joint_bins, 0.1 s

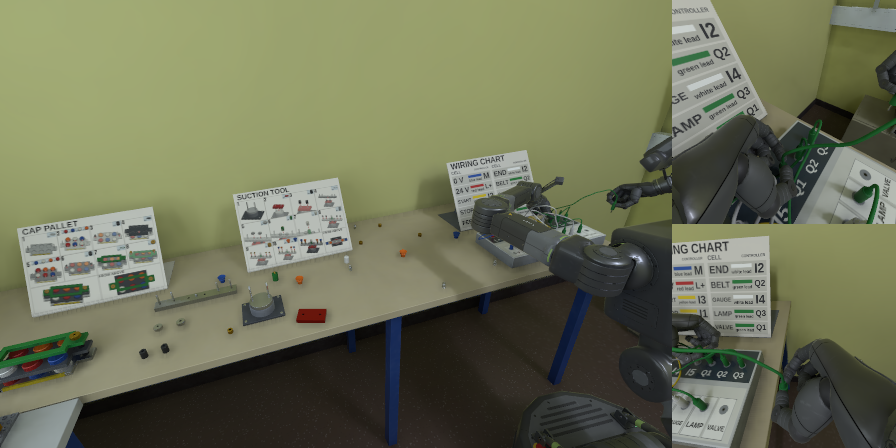R joints 80 87 -59 111 -76 47 -141, 509 -319 902, 5 64 -77, 100 -8 0, 2, tips 17 34 107, 19 56 108, 6 45 62, -10 43 56, -22 42 51. L joints 105 17 -93 81 97 -38 44, 577 -125 854, -29 -52 -80, -87 49 0, 0, tips 18 -34 107, 19 -55 106, 7 -44 74, -10 -41 66, -21 -39 59. Torso joints 142. Base. Camera -431 923 1496, 88 -14 -46, -19 -98 -6

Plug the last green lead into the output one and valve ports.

128 128 128 128 128 128 128 0 128 128 128 128 128 128 128 128 128 128 128 128 128 128 128 127 128 128 128 127 129 128 1 128 127 127 128 129 127 128 128 128 128 128 128 128 128 128 128 128 128 128
